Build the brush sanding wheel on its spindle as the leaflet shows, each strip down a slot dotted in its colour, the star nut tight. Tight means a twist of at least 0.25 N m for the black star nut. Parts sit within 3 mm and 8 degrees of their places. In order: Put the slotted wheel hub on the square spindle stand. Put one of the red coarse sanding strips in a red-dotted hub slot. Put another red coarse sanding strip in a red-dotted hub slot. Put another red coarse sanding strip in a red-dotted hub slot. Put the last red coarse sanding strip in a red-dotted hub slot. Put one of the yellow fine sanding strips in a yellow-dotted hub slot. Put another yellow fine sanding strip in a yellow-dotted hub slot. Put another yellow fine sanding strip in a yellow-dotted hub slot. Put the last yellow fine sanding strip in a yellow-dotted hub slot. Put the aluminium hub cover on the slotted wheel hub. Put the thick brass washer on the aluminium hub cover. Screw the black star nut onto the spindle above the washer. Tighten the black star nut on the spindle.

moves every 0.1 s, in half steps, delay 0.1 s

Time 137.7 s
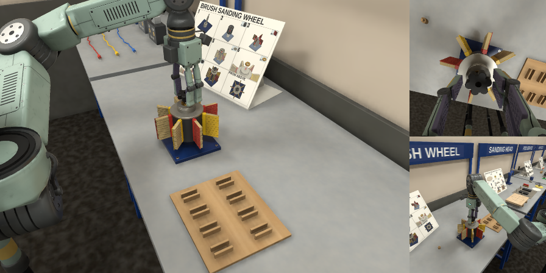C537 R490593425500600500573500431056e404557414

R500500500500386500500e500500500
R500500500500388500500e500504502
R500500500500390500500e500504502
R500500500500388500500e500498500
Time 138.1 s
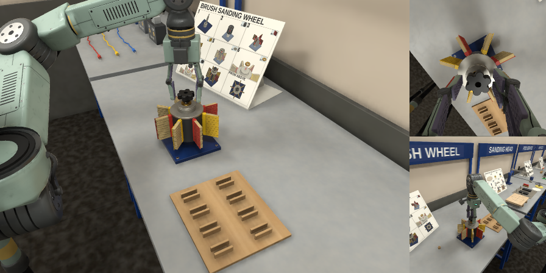C537 R490593425500600500600500505056e404556414

R500500500500388500500e500502500
R500500500500396500500
R500500500500434500500e499490496
R500498500500474500500
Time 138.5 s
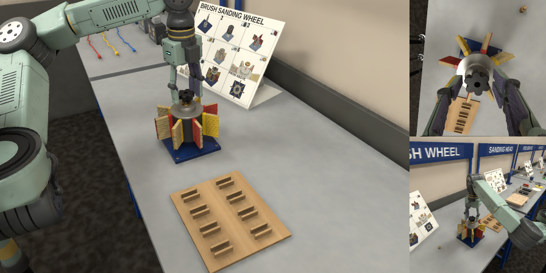C537 R490593425500600500569500573056e404556413

hold
R500502500
hold
R500500498
R501500496500500500468
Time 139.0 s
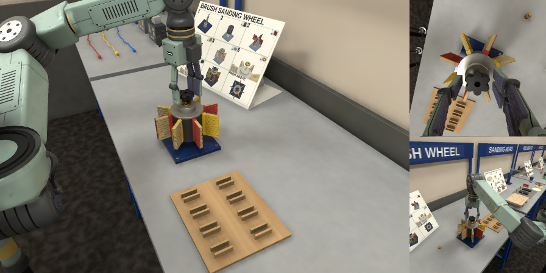C537 R490593425500600500565500576056e403555413

hold
hold
hold
hold
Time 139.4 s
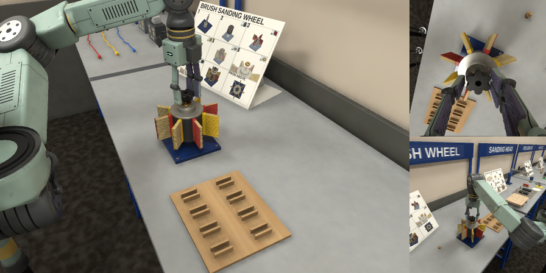C537 R490593425500600500565500576044e403555413

R498500500
hold
hold
R498500500500508502500
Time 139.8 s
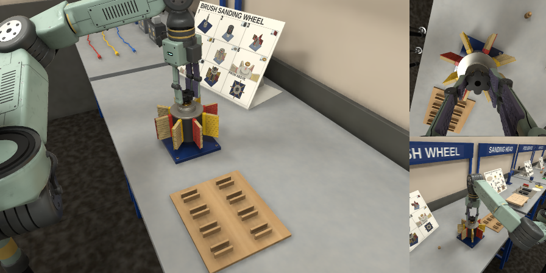C537 R490593425500600500565500576040e403555413

R498500500500544502500
R498500500500586500500
R498500500500608500500
R498500500500612502500e507518509
